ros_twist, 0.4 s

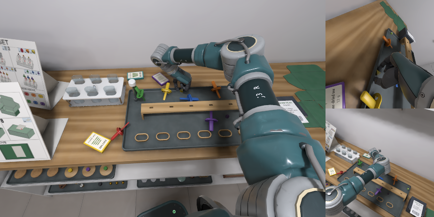R 592 -310 903, -5 2 -100, -38 -92 0, 14, tips 15 26 124, 15 67 125, 6 44 74, -10 40 66, -22 39 59. Base. Head -21 53. Camera 124 -30 1442, 57 -21 -80, -35 -94 0

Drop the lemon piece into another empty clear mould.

twist: {linear: {x: 0.002, y: 0.001, z: -0.003}, angular: {x: 0.00, y: 0.00, z: 0.00}}
gripper: {position: 0.012}
thumb: {thumb_x: -0.001, thumb_y: 0.006, thumb_z: 0.001}
index: {index_x: 0.000, index_y: -0.007, index_z: -0.001}
middle: {middle_x: 0.000, middle_y: 0.000, middle_z: 0.000}
ring: {ring_x: 0.000, ring_y: 0.000, ring_z: 0.000}
little: {little_x: 0.000, little_y: 0.000, little_z: 0.000}
cmd_vel: {linear: {x: 0.000, y: 0.000}, angular: {z: 0.000}}
head: {pan: 0.00, tilt: 0.00}
